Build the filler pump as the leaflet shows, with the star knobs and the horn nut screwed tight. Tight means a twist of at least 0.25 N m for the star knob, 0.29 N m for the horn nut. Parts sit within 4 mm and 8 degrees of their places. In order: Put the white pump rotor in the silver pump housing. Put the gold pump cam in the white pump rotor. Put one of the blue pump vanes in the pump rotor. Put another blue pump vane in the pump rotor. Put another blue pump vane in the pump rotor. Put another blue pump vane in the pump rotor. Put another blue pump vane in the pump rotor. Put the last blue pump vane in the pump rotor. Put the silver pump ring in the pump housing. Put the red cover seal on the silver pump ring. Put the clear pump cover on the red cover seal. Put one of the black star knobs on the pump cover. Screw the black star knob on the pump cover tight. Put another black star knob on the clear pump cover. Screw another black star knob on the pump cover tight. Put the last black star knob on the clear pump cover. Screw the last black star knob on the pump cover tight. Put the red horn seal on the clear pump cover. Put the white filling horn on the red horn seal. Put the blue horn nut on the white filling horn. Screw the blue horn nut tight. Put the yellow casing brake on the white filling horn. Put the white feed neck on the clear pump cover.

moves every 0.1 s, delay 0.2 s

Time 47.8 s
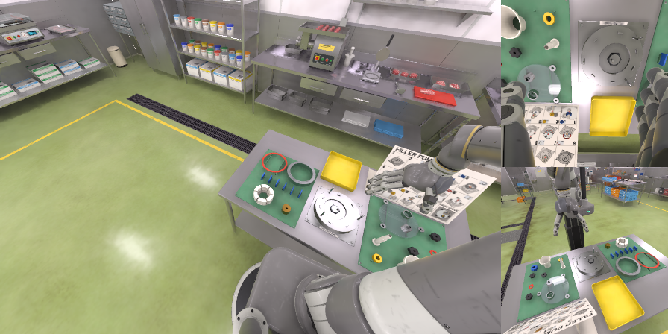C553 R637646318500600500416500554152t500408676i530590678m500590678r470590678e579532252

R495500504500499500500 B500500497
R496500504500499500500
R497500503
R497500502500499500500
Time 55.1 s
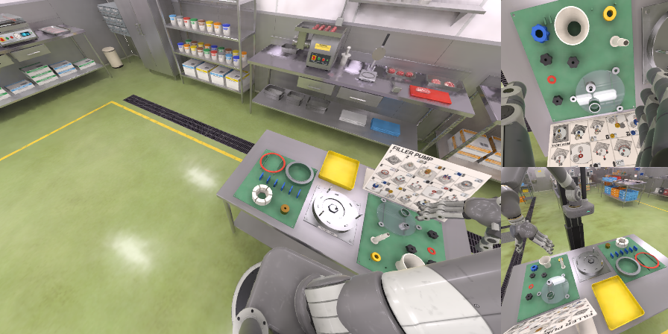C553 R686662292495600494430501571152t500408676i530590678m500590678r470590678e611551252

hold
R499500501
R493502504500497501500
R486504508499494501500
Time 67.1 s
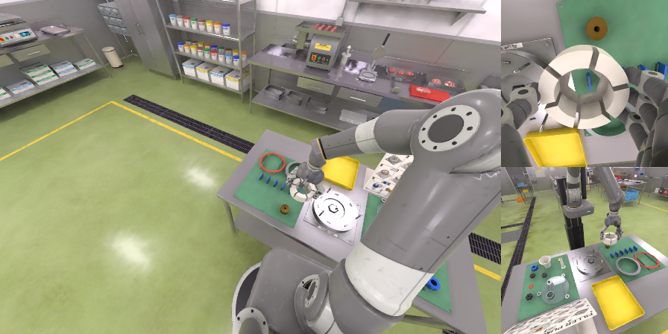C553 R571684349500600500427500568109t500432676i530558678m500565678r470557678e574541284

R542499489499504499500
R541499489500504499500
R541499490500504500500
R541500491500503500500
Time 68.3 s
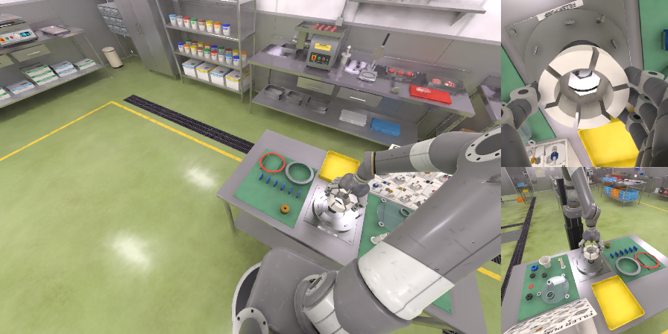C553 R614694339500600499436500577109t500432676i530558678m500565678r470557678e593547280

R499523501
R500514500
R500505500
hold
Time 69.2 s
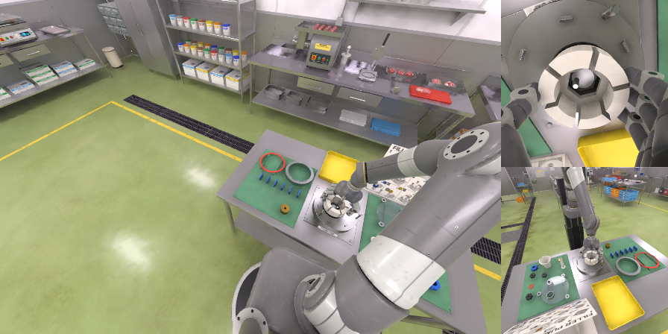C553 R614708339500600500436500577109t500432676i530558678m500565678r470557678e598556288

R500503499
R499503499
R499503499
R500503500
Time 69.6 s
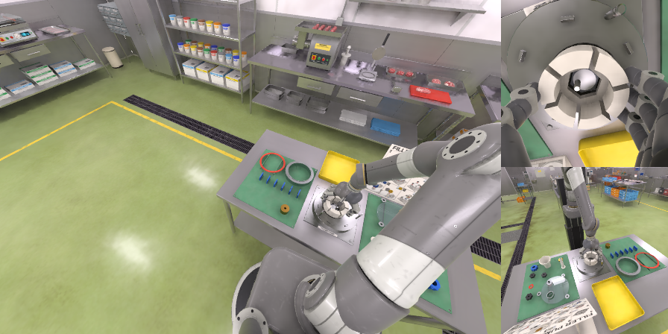C553 R615710339500600500436500577109t500432676i530558678m500565678r470557678e598557288

R500503500
R500503500
R500502500
R500502500
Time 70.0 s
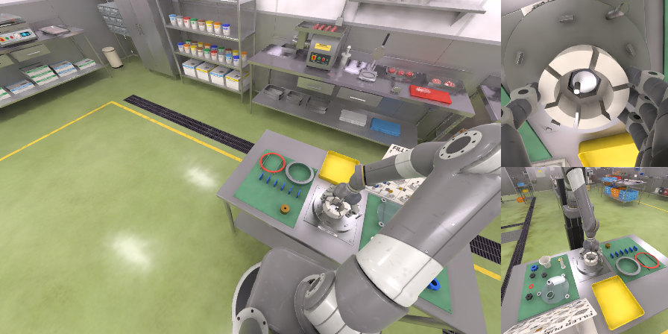C553 R615711339500600500436500577109t500432676i530558678m500565678r470557678e599558289

R500502500
hold
hold
hold
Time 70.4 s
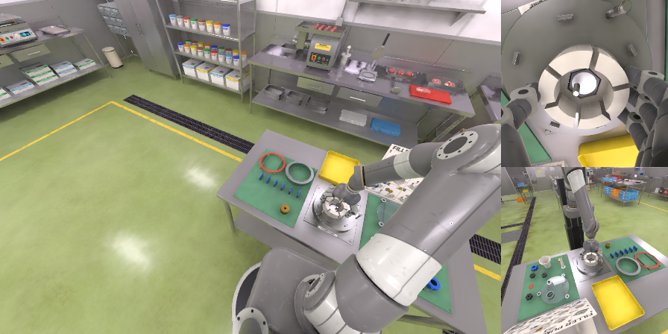C553 R615713339500600500436500577109t500432676i530558678m500565678r470557678e599559290

R500500499
R500501499
R500502499
R500502500
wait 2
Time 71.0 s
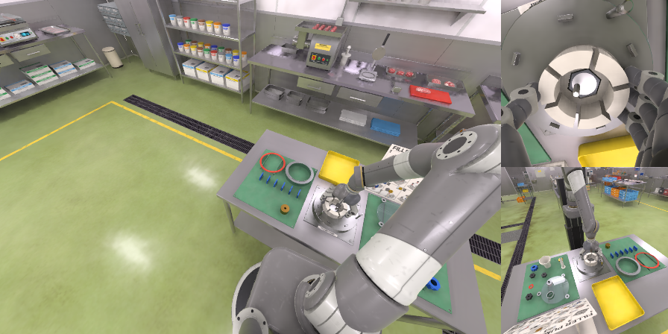C553 R615713339500600500436500577109t500432676i530558678m500565678r470557678e599559291

Rt500512501i500494500m500494500r500494500
R499500499t500499500i500499500m500500501r500499500
Rt500499500i500501500m500501500r500501500
Rt500498500i500503500m500503500r500503500
Rt500497500i500504500m500504500r500504500
R500500500t500494500i500511500m500508500r500512500
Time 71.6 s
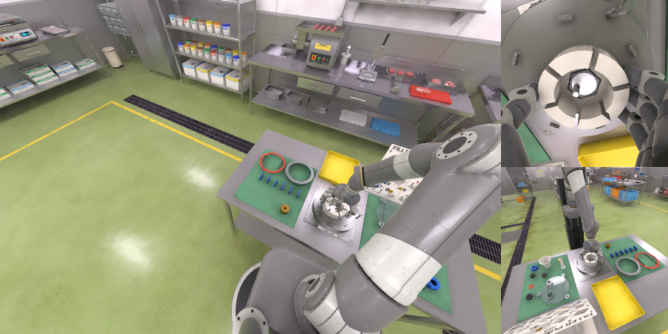C553 R615713339500600500436500577113t500430676i530560678m500567679r470558678e599559290

Rt500490500i500516500m500513500r500519500
Rm500509500r500515500
Rt500495500m500503500
Rt500499500m500498499
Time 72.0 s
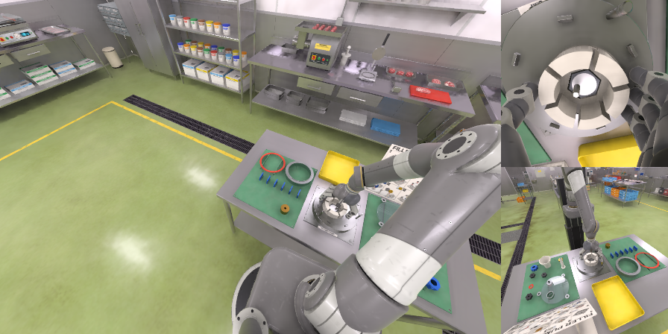C553 R615713339500600500436500577132t500422676i530573678m500578679r470574679e599559290

hold
R500498500
R500492500
R500485500
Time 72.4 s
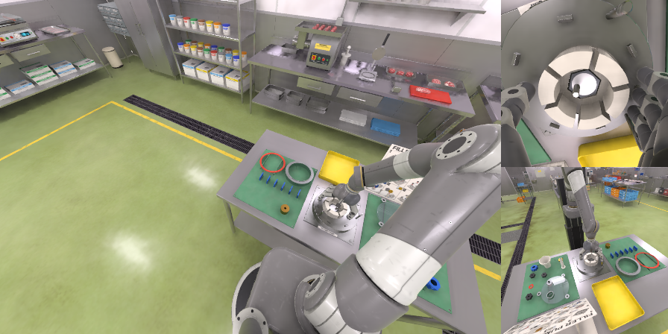C553 R615713339500600500436500577133t500420676i530577678m500577678r470578678e599559290

R500477500
R500471500
R501469499
R501470499
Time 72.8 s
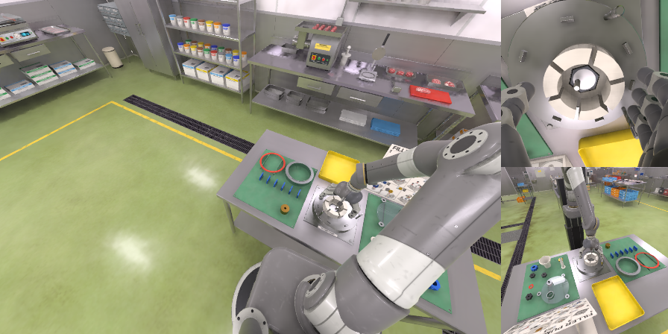C553 R615705339500600500436500577134t500420676i530577678m500577678r470578678e596553285

R501475499
R500482500
R500491501
R500497501
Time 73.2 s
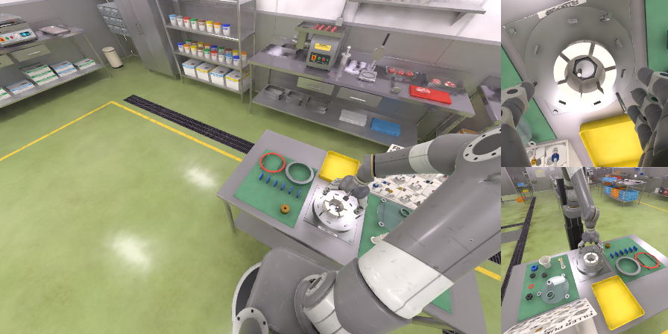C553 R615693338501600500436500577134t500420676i530577678m500577678r470578678e593547279

hold
hold
R492500500500499500500t500510500i500492500m500491500r500493500
R483500501500498500500t500513500i500488500m500487500r500489500
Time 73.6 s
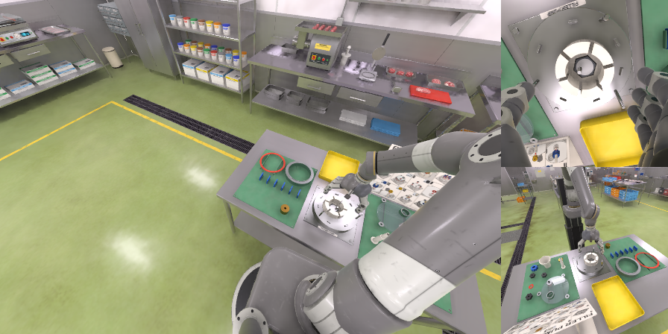C553 R615692339500600500436500577134t500420676i530577678m500577678r470578678e592547279

R473500501500497500500i500488500m500487500r500489500
R467500501500496500500t500507500i500488500m500487500r500489500e490495501
R461499501500495500500t500505500i500488500m500487500r500489500
R458498502500495500500t500505500i500488500m500487500r500489500
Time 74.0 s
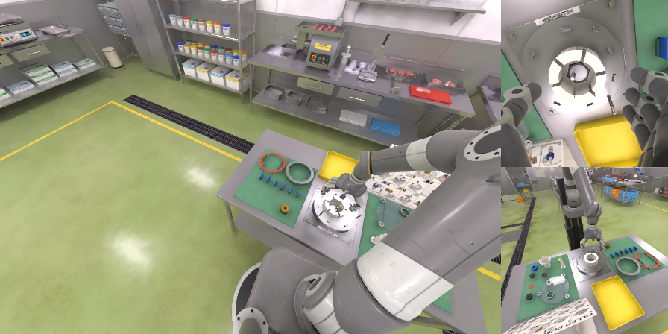C553 R606692339500600500434500575109t500431676i530565678m500564678r470567678e589545280

R456500503500495500500t500508500i500489500m500494500r500489500
R456502502500495500500t500509500i500495500m500495500r500490500
R458506500500495501500t500510500i500496500r500495500
R460510500500496501500t500511500r500497500
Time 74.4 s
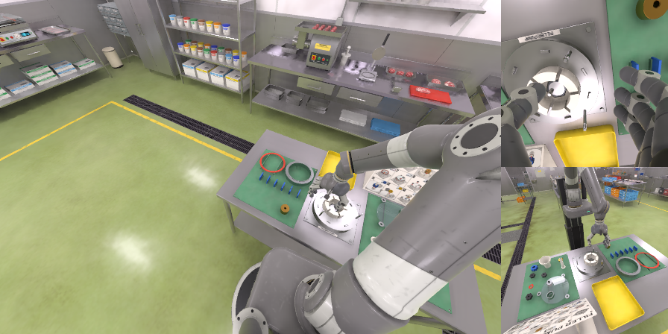C553 R588691340501600500428501569090t500437676i530551678m500551678r470553678e581543282

R462515500500496501500t500501500m500498500
R463517500500496500500t500507500i500494500m500494500r500494499
R463518498500496500500t500501500i500499500m500499500r500499500
R463518498500496500500t500509500i500497500m500497500r500497500
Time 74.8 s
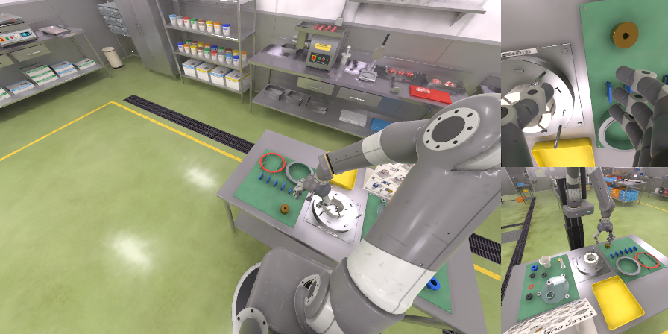C553 R570697340500600500424500565079t500445676i530548678m500548678r470549678e574544289

R466517498500496500500t500502500i500502500m500502500r500502500
R470515499500497500500
R476512498500497501500
R483508499
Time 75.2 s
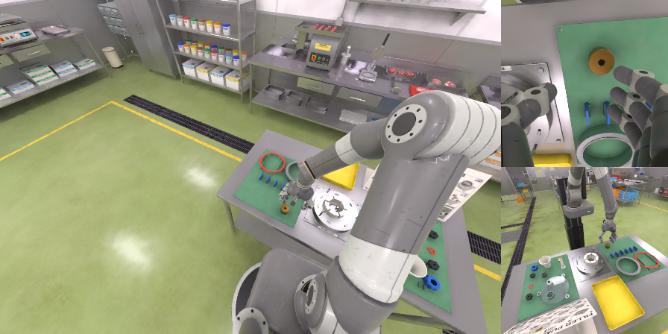C553 R555705340501600499420501560072t500451676i530546678m500546678r470547678e566548298

R491504499
hold
hold
hold
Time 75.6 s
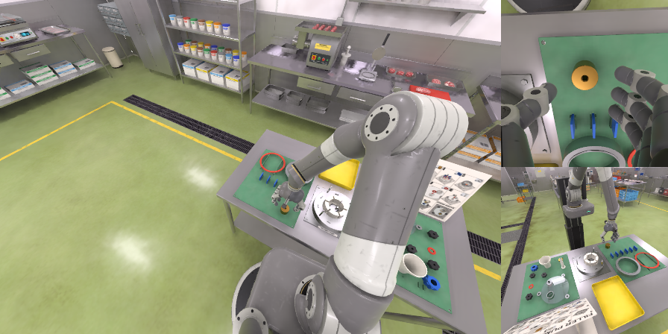C553 R548708340500600499419500558074t500450676i530547678m500547678r470548678e564549300

hold
R500503500t500504500i500496500m500496500r500496500
R500507500t500503500i500498500m500498500r500498500
R500511501t500510499i500495500m500495500r500495500
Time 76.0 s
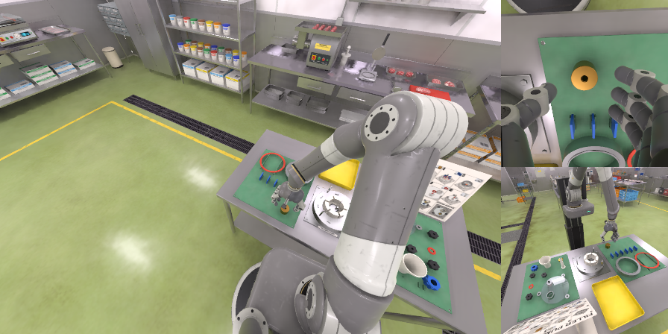C553 R548708340500600500419500558074t500450676i530547678m500547678r470548678e564550301

R500514501t500502500i500499500m500499500r500499500
R500516500t500508499i500495500m500495500r500495500
R500516499t500498500i500499500m500500501r500499500
R500515499
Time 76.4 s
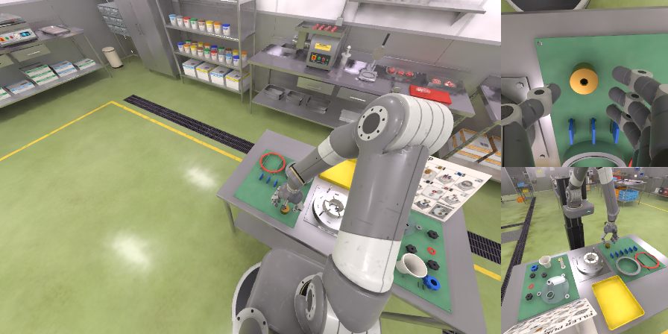C553 R548713340500600499419500558064t500456676i530544678m500544678r470545678e563554305

R500514500i500501500m500501500
R499511500i500501500
R500508500
R500505500
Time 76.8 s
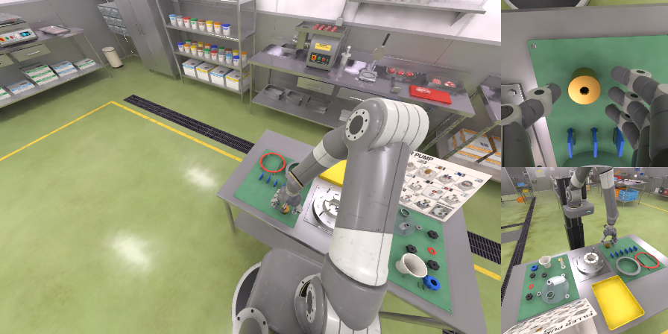C553 R548720340500600499419500558065t500455675i530543678m500543678r470543678e561558310

hold
hold
hold
Rt500505500i500495500m500495500r500495500
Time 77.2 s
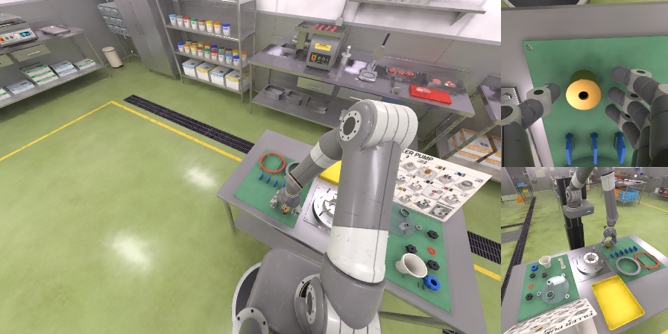C553 R548722340500600499419500558065t500455675i530543678m500543678r470543678e560559311

hold
Ri500495500m500495500r500495500
Rt500505500i500495500m500495500r500495500
Ri500495500m500495500r500495500
Rt500504500i500495500m500495500r500495500
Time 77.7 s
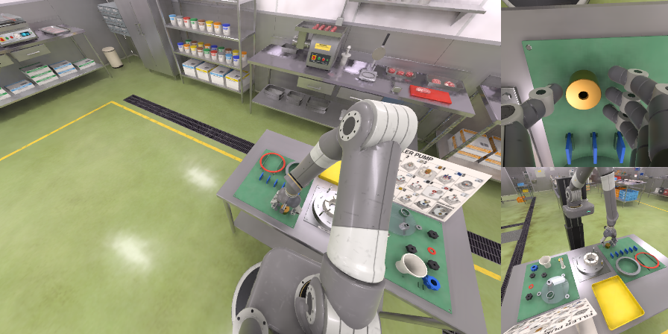C553 R548721340500600500419500558056t500459676i530538678m500538678r470538678e560559311

Rt500504500i500495500m500495500r500495500
Rt500504500i500495500m500495500r500495500
Rt500504500i500495500m500495500r500495500
Rt500499500i500495500m500499500r500495500
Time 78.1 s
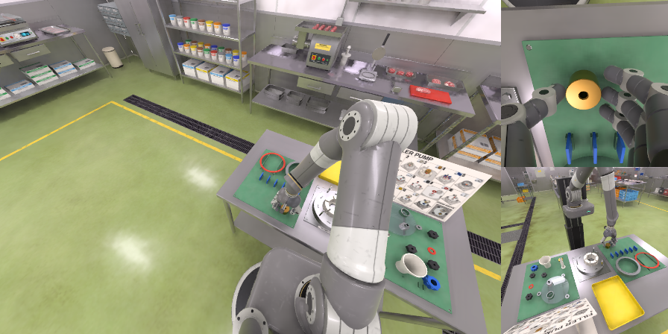C553 R548721340500600500419500558046t500463676i530532678m500532678r470532678e560559311

Ri500495500r500495500
Ri500495500r500495500
Ri500495500r500495500
Ri500495500r500495500
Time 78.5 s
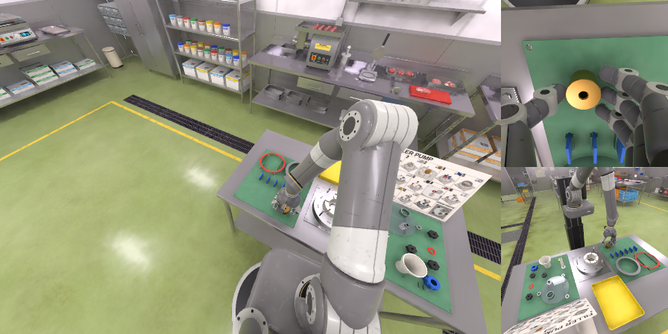C553 R548721340500600500419500558046t500463676i530526678m500532679r470526678e560559311

Ri500495500r500495500
R500498499i500495500r500495500
R500494499i500495500r500495500
R501490500i500495500r500495500
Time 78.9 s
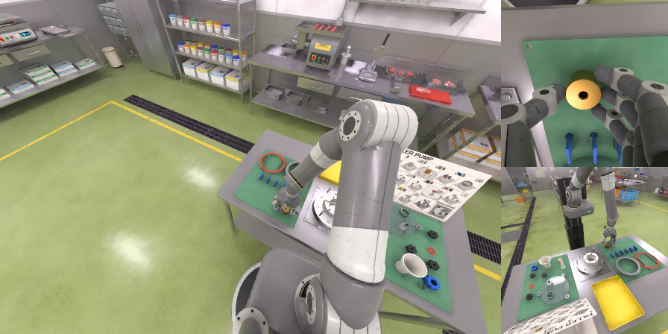C553 R548721340500600500419500558046t500462676i530520678m500532679r470520678e560558310

R501487500i500495500r500495500
R500486499i500495500r500495500
R500486500i500495500r500495500
R500487500i500494500r500495500
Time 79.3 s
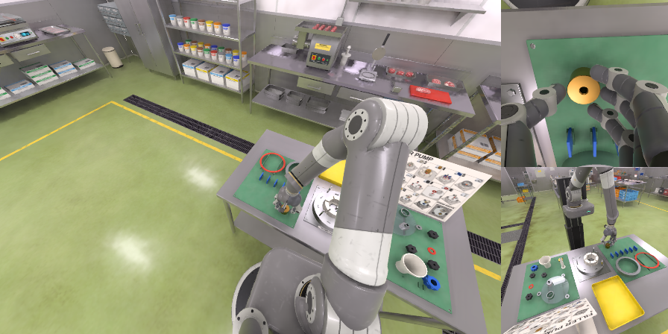C553 R548717340500600500419500558045t500462676i530514678m500532678r470514678e562555307

R501489500i500495500r500495500
R500493500500500500500t500504499i500498499m500497499r500498499
Rt500512497i500496497m500492498r500496497
R500500500t500504500i500499500m500495500r500498500
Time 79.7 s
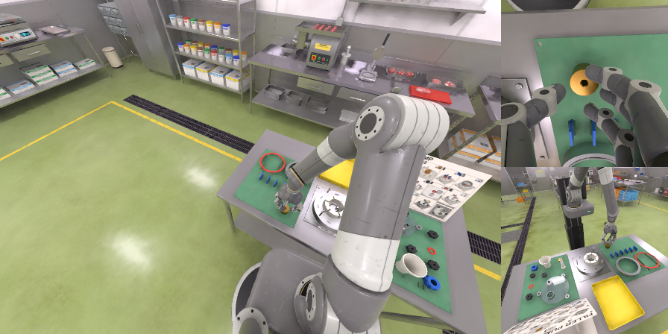C553 R548711340500600500419500558045t500463676i530508678m500531678r470509678e563551303

Rt500503501m500496501
Rt500502502m500497501
Rt500503501m500495500
Rt500504500m500495500
